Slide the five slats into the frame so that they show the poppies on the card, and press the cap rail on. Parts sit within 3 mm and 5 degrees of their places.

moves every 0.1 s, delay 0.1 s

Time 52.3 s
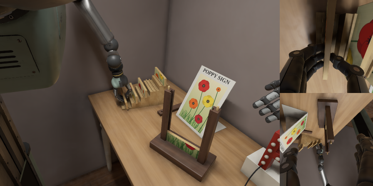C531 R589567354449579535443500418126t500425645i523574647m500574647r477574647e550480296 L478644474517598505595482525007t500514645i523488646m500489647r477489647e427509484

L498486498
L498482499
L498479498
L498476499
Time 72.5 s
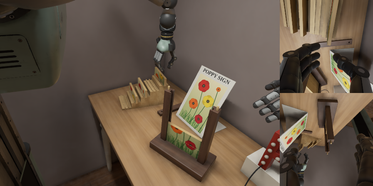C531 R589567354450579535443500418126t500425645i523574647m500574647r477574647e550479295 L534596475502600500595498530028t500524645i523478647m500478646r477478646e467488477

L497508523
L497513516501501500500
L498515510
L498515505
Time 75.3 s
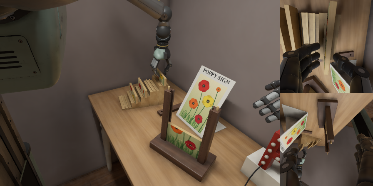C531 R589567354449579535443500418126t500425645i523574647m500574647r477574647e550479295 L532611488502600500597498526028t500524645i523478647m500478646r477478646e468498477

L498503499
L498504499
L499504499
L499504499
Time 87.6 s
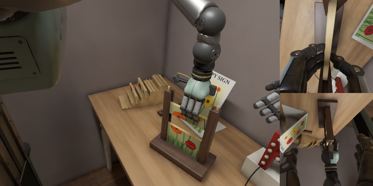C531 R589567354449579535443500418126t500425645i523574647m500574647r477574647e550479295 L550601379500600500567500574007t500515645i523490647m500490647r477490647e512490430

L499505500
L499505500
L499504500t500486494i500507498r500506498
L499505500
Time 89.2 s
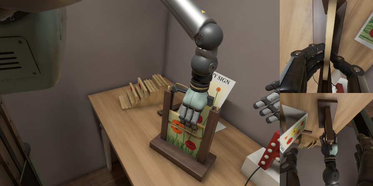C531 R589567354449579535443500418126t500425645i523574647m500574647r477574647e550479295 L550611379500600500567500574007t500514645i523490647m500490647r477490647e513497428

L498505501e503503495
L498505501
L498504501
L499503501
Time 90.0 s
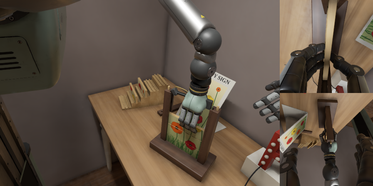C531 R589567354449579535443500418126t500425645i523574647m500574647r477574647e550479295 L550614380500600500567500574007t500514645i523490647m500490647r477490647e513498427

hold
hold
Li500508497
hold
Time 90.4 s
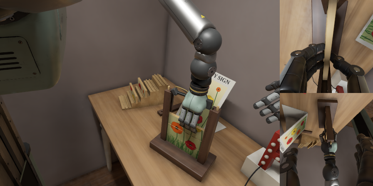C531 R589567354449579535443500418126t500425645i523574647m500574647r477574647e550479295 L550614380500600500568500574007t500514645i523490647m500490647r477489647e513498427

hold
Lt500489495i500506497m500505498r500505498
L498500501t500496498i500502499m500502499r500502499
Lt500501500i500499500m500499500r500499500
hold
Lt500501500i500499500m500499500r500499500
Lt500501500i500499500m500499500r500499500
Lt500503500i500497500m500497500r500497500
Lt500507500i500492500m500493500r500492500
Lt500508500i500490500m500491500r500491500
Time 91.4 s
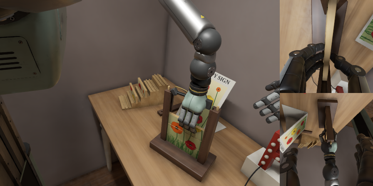C531 R589567354449579535443500418126t500425645i523574647m500574647r477574647e550479295 L550614380500600500567500574013t500517645i523486647m500486647r477486647e513498428

Lt500506500
Lt500503500i500496500
hold
hold
hold
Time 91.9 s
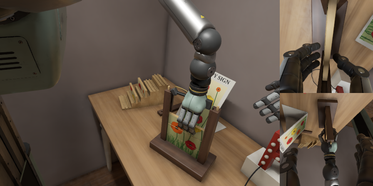C531 R589567354449579535443500418126t500425645i523574647m500574647r477574647e550479295 L550614380500600500567500574028t500524645i523478647m500478647r477478647e513498428

L499495499
L499492499
L499488500
L499485501
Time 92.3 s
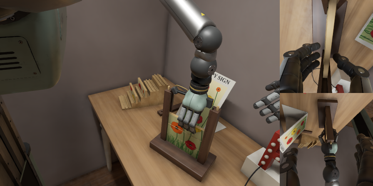C531 R589567354449579535443500418126t500425645i523574647m500574647r477574647e550479295 L550612380500600500568500574028t500524645i523478647m500478647r477478647e513497428

L501481502
L503479504
L509482509
L515487516
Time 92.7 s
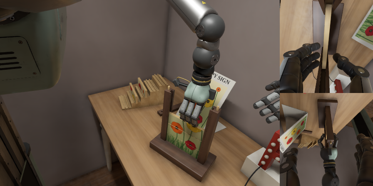C531 R589567354449579535443500418126t500425645i523574647m500574647r477574647e550479295 L551604381500600500568500574028t500524645i523478647m500478647r477478647e512492430

L519491522
L520493527
L517494534
L510493539
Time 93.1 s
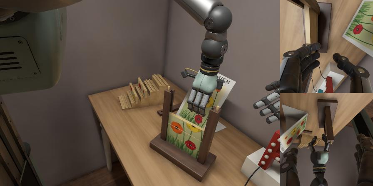C531 R590567354449579535443500418126t500425645i523574647m500574647r477574647e550479295 L560601391500600500567500574028t500524645i523478647m500478647r477478647e511490432

L495493538e489491522
L480493536e484488528
L472495532501503499500
L469497530502505498500
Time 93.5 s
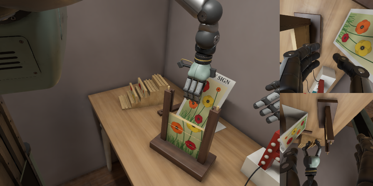C531 R589567354449579535443500418126t500425645i523574647m500574647r477574647e550479295 L556598408500600500568500573028t500524645i523478647m500478647r477478647e506485442

L468498529501506498500
L467499529501507498500e473500533
L468500530501508498500e468511536
L469501531502508499500e467514534
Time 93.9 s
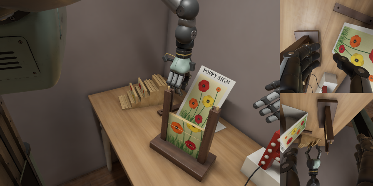C531 R589567354449579535443500418126t500425645i523574647m500574647r477574647e550479295 L543597421504600502575496566028t500524645i523478647m500478647r477478647e494483457

L470504531502507499500
L470506530501507498500e467508525
L470507530501507498500e461513526
L469507533502508498500e459511524
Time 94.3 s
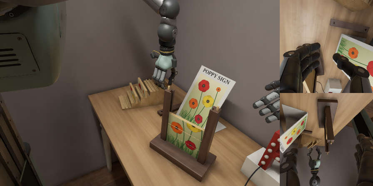C531 R589567354449579535443500418126t500425645i523574647m500574647r477574647e550479295 L530600435507600503582492557028t500524645i523478647m500478647r477478647e479487471

L469506533502508498500e460510520
L470506532502507498500e457511518
L470508531501507498500
L471508532501508498500
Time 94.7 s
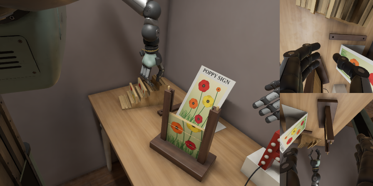C531 R589567354449579535443500418126t500425645i523574647m500574647r477574647e550479295 L517603449511599504588489547028t500524645i523478647m500478647r477478647e459493481

L471509532502508498500e456509509
L471508532502507498500e455509507
L471507532501507498500
L472508530501507498500
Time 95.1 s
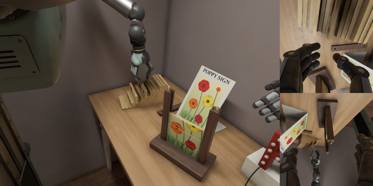C531 R589567354449579535443500418126t500425645i523574647m500574647r477574647e550479295 L504607464514599505592485536028t500524645i523478647m500478647r477478647e438496485

L475513526502507498500
L479519521502506498500
L485524515501504498500
L491525509
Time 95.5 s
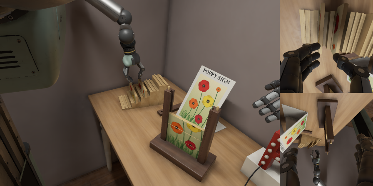C531 R589567354450579535443500418126t500425645i523574647m500574647r477574647e550479295 L494614475517598505595482527028t500524645i523478647m500478647r477478647e423498485

L494524504
L496520502
L497516500
L499513499e508507500
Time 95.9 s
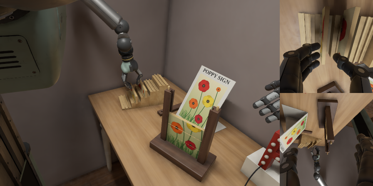C531 R589567354449579535443500418126t500425645i523574647m500574647r477574647e550480295 L492625478518598505595482526028t500524645i523478647m500478647r477478647e425501485

L499510499e507509499
L499506499e505507499
L500502499
hold
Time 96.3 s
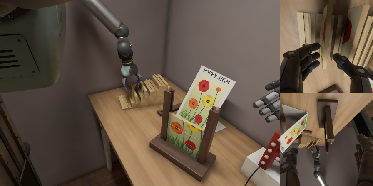C531 R589567354449579535443500418126t500425645i523574647m500574647r477574647e550479295 L492629478518598505595482526028t500524645i523478647m500478647r477478647e427503485

hold
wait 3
L500499498
L500498497
hold
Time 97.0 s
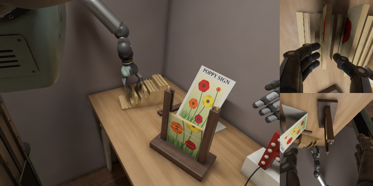C531 R589567354449579535443500418126t500425645i523574647m500574647r477574647e550479295 L492629477518598505595481526028t500524645i523478647m500478647r477478647e428503485

hold
hold
L499501499
L499503499
L499505499
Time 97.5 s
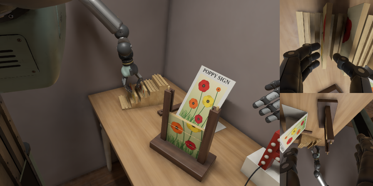C531 R589567354449579535443500418126t500425645i523574647m500574647r477574647e550479295 L492630477518598505595481526028t500524645i523478647m500478647r477478647e428504485

L499505499
L498504499
L499503499
L499504499
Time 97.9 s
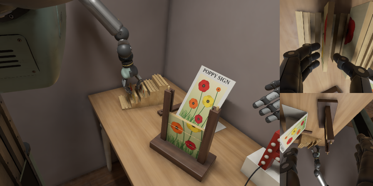C531 R589567354449579535443500418126t500425645i523574647m500574647r477574647e550479295 L492632477518598505595481526028t500524645i523478647m500478647r477478647e429505484

L499505499
L500505499
L500504499
L499504500
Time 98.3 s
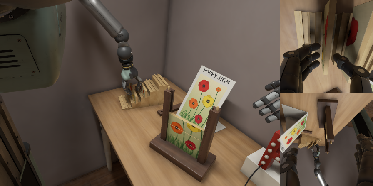C531 R589567354449579535443500418126t500425645i523574647m500574647r477574647e550479295 L492635477518598505595481526028t500524645i523478647m500478647r477478647e430506484

L499504500
L499504499
L499504498
L500503499
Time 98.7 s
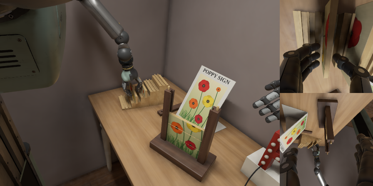C531 R589567354449579535443500418126t500425645i523574647m500574647r477574647e550479295 L492637478518598505595481526028t500524645i523478647m500478647r477478647e432507484

L500501499
hold
hold
Lt500498500i500503500m500502500r500502500
Lt500495500i500506500m500505500r500506500
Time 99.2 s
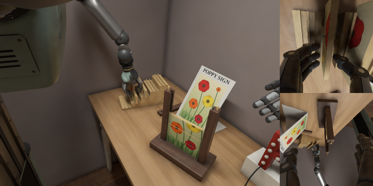C531 R589567354449579535443500418126t500425645i523574647m500574647r477574647e550479295 L492638477518598505595481526028t500524645i523478647m500478647r477478647e432507484

Lt500494500i500507500m500506500
Lt500494500i500507500m500506500r500506500
Lt500494500i500507500m500506500r500506500
Lt500494500i500507500m500506500r500506500
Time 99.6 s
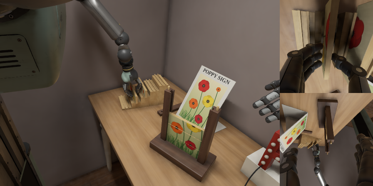C531 R589567354449579535443500418126t500425645i523574647m500574647r477574647e550479295 L492638477518598505595481526016t500518645i523485647m500484647r477484647e432507484

Lt500494500i500507499m500506500r500506500
Lt500499500i500502499m500506500r500507500
Lt500497499i500504498m500502499r500502499
Lt500492497i500506498m500503498r500504498
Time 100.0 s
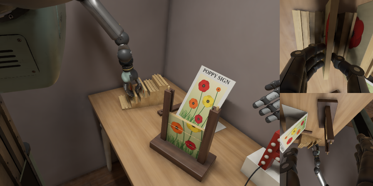C531 R589567354449579535443500418126t500425645i523574647m500574647r477574647e550479295 L492638477518598505595481526010t500516646i523489648m500489648r477489648e432507484

Lt500486494i500507497m500504497r500505497
Lt500484493i500508497m500506497r500507497
hold
Li500509497
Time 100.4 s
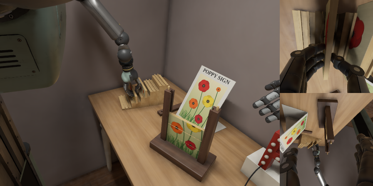C531 R589567354449579535443500418126t500425645i523574647m500574647r477574647e550479295 L492638477518598505595481526008t500515645i523490647m500489646r477489647e432507484

Lt500486494
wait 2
L500496500
L499493500
L499489499
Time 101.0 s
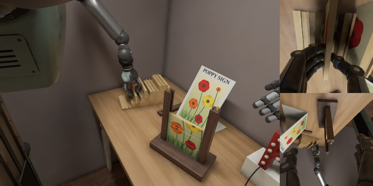C531 R589567354449579535443500418126t500425645i523574647m500574647r477574647e550479295 L492637478518598505595482526008t500514645i523489647m500489646r477489647e432507484

L499485497
L499482498
L499478499
L498474499
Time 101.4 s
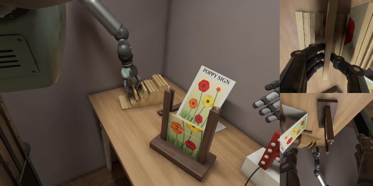C531 R589567354449579535443500418126t500425645i523574647m500574647r477574647e550479295 L492630478518598505595481526007t500514645i523490647m500489646r477489647e428505484

L496470499
L497466498500499501500
L498463497500498501500
L499461497499497501500
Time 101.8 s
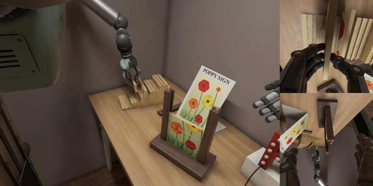C531 R589567354449579535443500418126t500425645i523574647m500574647r477574647e550479295 L491617477517598505595482527007t500514645i523490647m500489646r477489647e421500484

L501460496499496502500
L505460491499495502500
L509461486499494502500
L515464482499495502500r500508497
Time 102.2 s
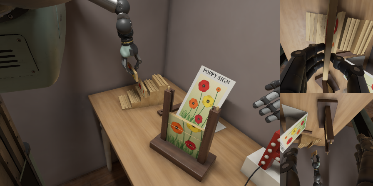C531 R589567354449579535443500418126t500425645i523574647m500574647r477574647e550479295 L492600475515599505593484534007t500514645i523490647m500489646r477489647e415497484

L519468479499495502500
L521472476499495502500
Re499503503 L522475474499495502500e537492503
L523477474499495502500
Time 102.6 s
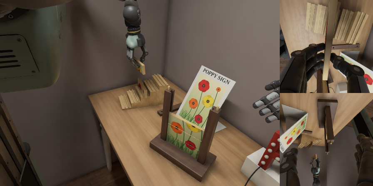C531 R589567354449579535443500418126t500425645i523574647m500574647r477574647e550479296 L501586466513599504590487541007t500514645i523490648m500489646r477489647e424496485

L524477474500495502500
L525479472499495502500
L526479471499495501500e543483494
L525479470499495501500e543476491
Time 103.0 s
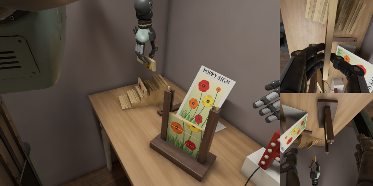C531 R589567354449579535443500418126t500425645i523574647m500574647r477574647e550479295 L512577455510599504587490548007t500514645i523490648m500489646r477489647e440492485

L523480470499495502500e542473488
L521484467499495502500e541472485
L521487465499495501500e541473481
L519489464499495501500e539472478
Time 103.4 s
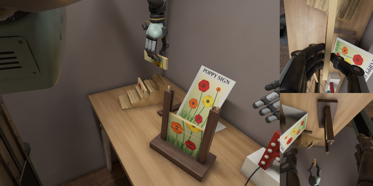C531 R589567354449579535443500418126t500425645i523574647m500574647r477574647e550479295 L522570441507600504583492555007t500514645i523490648m500489646r477489647e458480480

L517490463499495501500e537478477
L517492462499495501500e537487476
L517495461499495502500e536488474
L516498461499494502500e535487471
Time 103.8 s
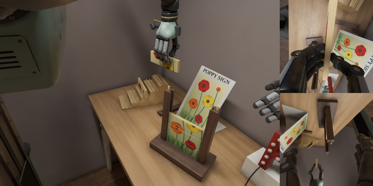C531 R589567354449579535443500418126t500425645i523574647m500574647r477574647e550479295 L531566425505600503578495562007t500514645i523490648m500489646r477489647e474470470

L514499463499495501500e531492473
L513499463499495501500e529499475
L513500461499495501500e529501473
L513500461499495501500e528502471
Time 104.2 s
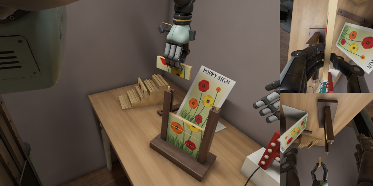C531 R589567354449579535443500418126t500425645i523574647m500574647r477574647e550479295 L537566411502600502574497567007t500514645i523490648m500489646r477489647e488467458

L514498460499495501500e526503471
L513498462499496501500e524503470
L512498464499497500500e521503471
L511499469e517502474
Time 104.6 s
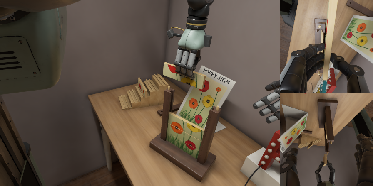C531 R589567354449579535443500418126t500425645i523574647m500574647r477574647e550479295 L544566392500600501568499573007t500514645i523490648m500489646r477489647e499467446

L509501473
L507507478
L504512484
L502513491
